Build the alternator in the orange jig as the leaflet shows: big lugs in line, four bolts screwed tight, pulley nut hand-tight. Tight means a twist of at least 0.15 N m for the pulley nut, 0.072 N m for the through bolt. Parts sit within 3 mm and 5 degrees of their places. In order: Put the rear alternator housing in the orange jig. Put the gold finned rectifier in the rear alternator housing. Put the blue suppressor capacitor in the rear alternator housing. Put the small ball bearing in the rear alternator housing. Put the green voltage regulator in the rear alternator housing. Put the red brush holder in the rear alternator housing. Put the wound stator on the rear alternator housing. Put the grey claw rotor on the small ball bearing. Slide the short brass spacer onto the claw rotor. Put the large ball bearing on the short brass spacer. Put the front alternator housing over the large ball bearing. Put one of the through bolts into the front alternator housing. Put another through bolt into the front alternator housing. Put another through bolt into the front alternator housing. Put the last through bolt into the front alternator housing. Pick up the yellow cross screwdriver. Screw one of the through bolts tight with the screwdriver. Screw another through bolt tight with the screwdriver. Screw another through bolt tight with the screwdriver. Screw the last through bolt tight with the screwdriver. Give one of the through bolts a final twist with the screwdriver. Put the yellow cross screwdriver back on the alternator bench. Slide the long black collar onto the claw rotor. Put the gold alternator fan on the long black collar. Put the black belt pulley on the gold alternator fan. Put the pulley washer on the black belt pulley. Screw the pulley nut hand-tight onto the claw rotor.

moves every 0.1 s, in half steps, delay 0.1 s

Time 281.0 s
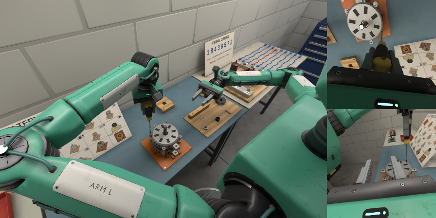C545 R537616378432505427426500568043e668614422 L484616361500600500408500460031e436566282

L500498497501382501500
L500498497500382500500e507478499
L500498497500384500500
L500498497501384501500
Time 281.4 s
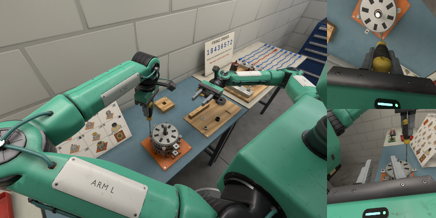C545 R537616378432505427426500568043e668614422 L484616361499600499481499402031e437560282

L500498497501384501500e507476496
L500498497501382501500
L503498497501382501500
L503498497501384501500e510476499
